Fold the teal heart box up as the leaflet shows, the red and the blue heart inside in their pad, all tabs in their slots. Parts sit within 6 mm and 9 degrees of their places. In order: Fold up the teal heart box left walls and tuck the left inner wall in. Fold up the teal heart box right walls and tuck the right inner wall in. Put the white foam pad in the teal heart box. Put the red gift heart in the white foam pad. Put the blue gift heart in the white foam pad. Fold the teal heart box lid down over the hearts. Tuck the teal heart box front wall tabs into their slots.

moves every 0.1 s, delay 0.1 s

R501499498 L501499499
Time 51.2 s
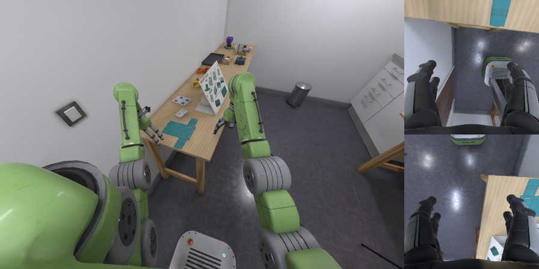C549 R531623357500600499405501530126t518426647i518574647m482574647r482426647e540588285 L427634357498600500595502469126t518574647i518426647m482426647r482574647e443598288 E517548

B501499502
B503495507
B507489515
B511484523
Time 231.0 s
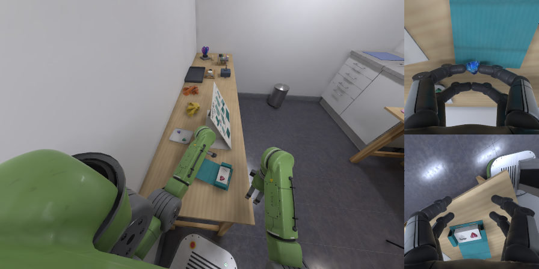C548 R557658303501600500442501418072t518456646i518544646m482544647r482456647e547620230 L489670352482596520464512408018t518517631i518483631m482494630r482506630e465618274 E524547

L532498483501482499500e512497504
L533498483502482498500e512494504
L532498483502482498500
L532499483502483498500
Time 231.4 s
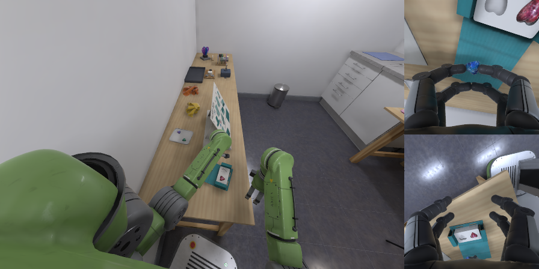C548 R557659303501600500442501418072t518456646i518544646m482544647r482456647e547620230 L504670344478596517490516402018t518517631i518483630m482494630r482506630e469617275 E524547

L532499484502483499500
L529499485502484499500
L525498487501485498500
L520500489501488498500
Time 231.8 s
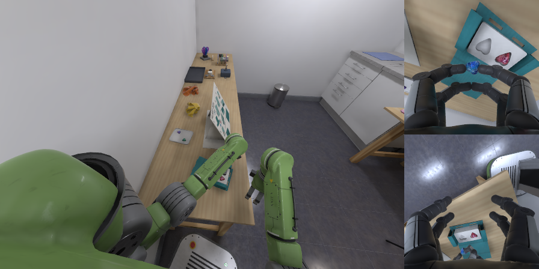C548 R557659303501600500442501418072t518456646i518544646m482544647r482456647e547620230 L517670337475596515515519403018t518517631i518483630m482494630r482506630e476613277 E524547

L516502491501491499500
L509506494501495499500
L503507498500498499500
hold
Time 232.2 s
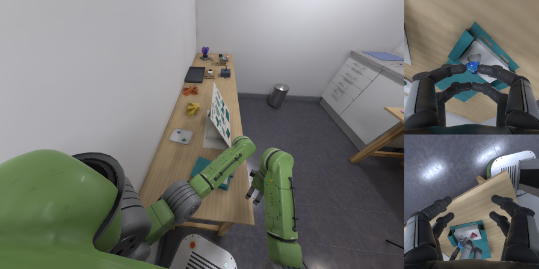C548 R557659303501600500442501418072t518456646i518544646m482544647r482456647e547620230 L523672334475596513526520406018t518517631i518483630m482494630r482506630e480611278 E524547

L499501500
hold
hold
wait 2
L498503499
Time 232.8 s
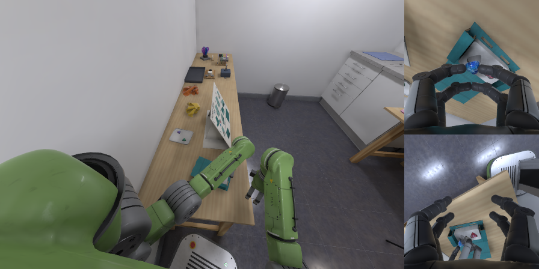C548 R557659303501600500442501418072t518456646i518544646m482544647r482456647e547620230 L523672335475596512527519406018t518517631i518483631m482494630r482506630e480612278 E524547

L497508499500501500500
L497509499
L499507500
L500505500
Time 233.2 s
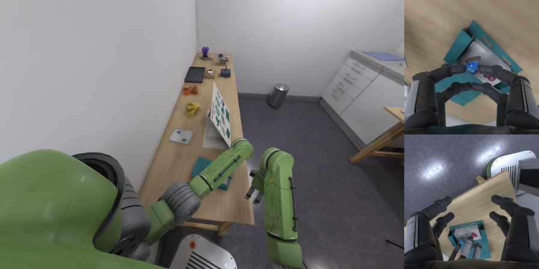C548 R557659303501600500442501418072t518456646i518544646m482544647r482456647e547620230 L523675334475596512526519405018t518517631i518483631m482494630r482506630e479613278 E524547

L499503499
L499501499
hold
L500500499
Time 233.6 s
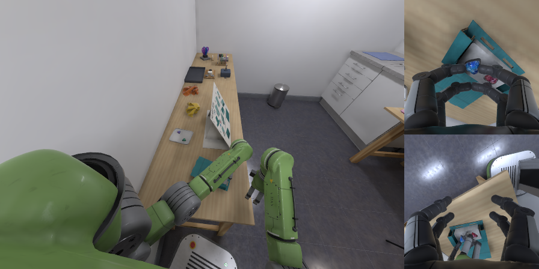C548 R557659303501600500442501418072t518456646i518544646m482544647r482456647e547620230 L523677335475596513526519405018t518517631i518483631m482494630r482506630e479614278 E524547

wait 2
L501500499
hold
L501500500
hold
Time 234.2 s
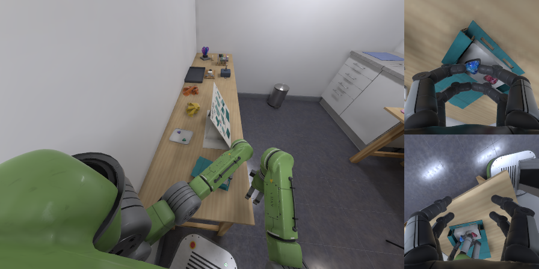C548 R557659303501600500442501418072t518456646i518544646m482544647r482456647e547620230 L523677335475596513526519405018t518517631i518483631m482494630r482506630e480614278 E524547

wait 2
L500498499
L500497499
L501497499
L502499500
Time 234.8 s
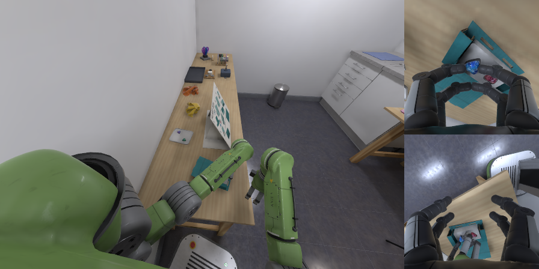C548 R557659303501600500442501418072t518456646i518544646m482544647r482456647e547620230 L523676335475596513526519405018t518517631i518483631m482494630r482506630e480613278 E524547

hold
L500500499
hold
hold
hold
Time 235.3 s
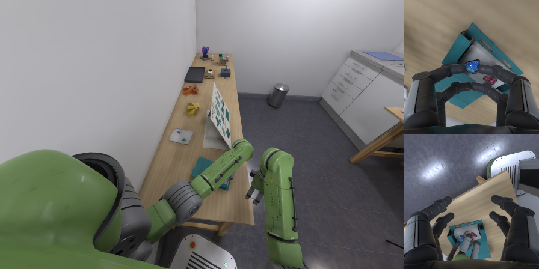C548 R557659303501600500442501418072t518456646i518544646m482544647r482456647e547620230 L524677335475596513526519405018t518517631i518483631m482494630r482506630e480613278 E524547

Lt500499499i500503499m500501499r500499499
Lt500501500i500501500m500501500r500499500
Li500499500m500499500r500501500
Lt500502500i500498500m500498500r500502500
Lt500503500i500495500m500495500r500505500
Lt500506500i500492500m500486500r500514500
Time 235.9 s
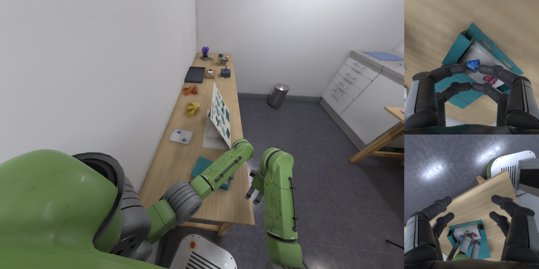C548 R557659303501600500442501418072t518456646i518544646m482544647r482456647e547620230 L524677335475596513526519405020t518518631i518483631m482492630r482508630e480613278 E524547

Lt500503500i500495500
Lt500501500i500498500
Lt500499500i500502500
hold
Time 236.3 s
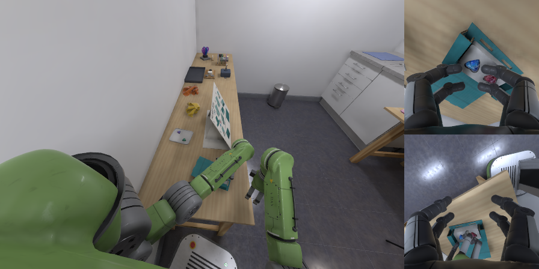C548 R557659303501600500442501418072t518456646i518544646m482544647r482456647e547620230 L524677335475596513526519405030t518523631i518477631m482480630r482520630e480613278 E524547

L499498499i500501500m500499500r500501500
L499495499
L500491499t500501500i500499500m500499500r500501500
L500487499
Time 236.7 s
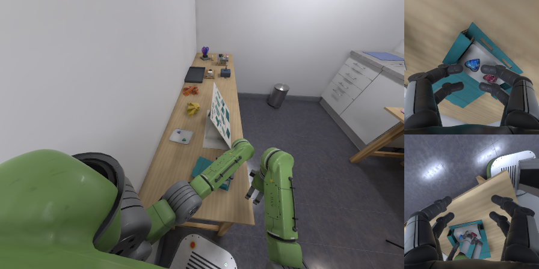C548 R557659303501600500442501418072t518456646i518544646m482544647r482456647e547620230 L524676335475596513526519405028t518522631i518478631m482478631r482522630e480613278 E524547

L499483499i500498500m500498500r500502500
L499481500t500501500m500499500e500495501
L499485500i500499500r500501500e501498501
L499492499e501499501
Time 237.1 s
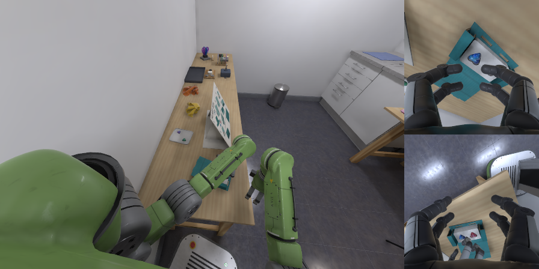C548 R557658303501600500442501418072t518456646i518544646m482544647r482456647e547620230 L524669335475596513526519405030t518523631i518477631m482477631r482523631e480610278 E524547

Le501500501
hold
hold
R499497499e500498501 L500497500e500498501
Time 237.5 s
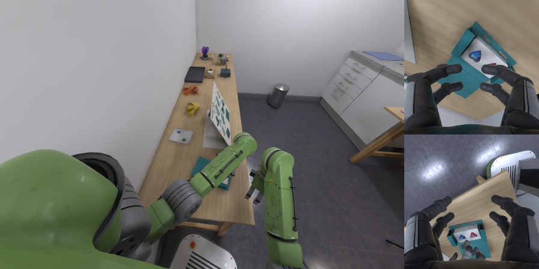C548 R557658303501600500442501418072t518456646i518544646m482544647r482456647e547620230 L524667335475596513526519405031t518523631i518476631m482477631r482524631e480610278 E524547

R499490499e500492501 L500490500e500491500
R500482499e500484501 L499482499e500485500
R500477499e500479502 L499477499e500481500
R499477499e500479501 L500478499e500479500
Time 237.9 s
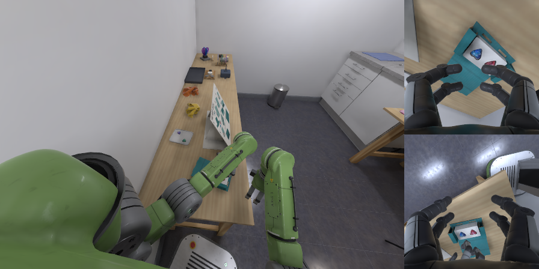C548 R557657303501600500442501418072t518456646i518544646m482544647r482456647e547619230 L524666335475596513526519405031t518523631i518476631m482477631r482524631e480610278 E524547

R499481500e500481501 L500481499e500480500
R500489500e500487500 L499489499e500486500
R500496499
hold
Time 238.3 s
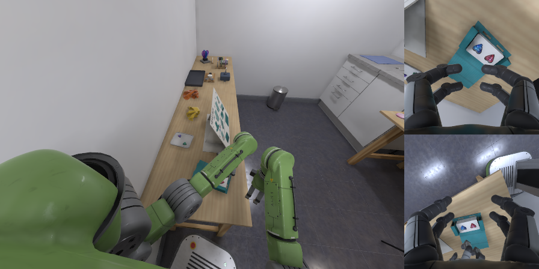C548 R557658303501600500442501418072t518456646i518544646m482544647r482456647e547620231 L524666335475596513526519405031t518523631i518476631m482477631r482524631e480610278 E524547

hold
L500498499
hold
B500498503
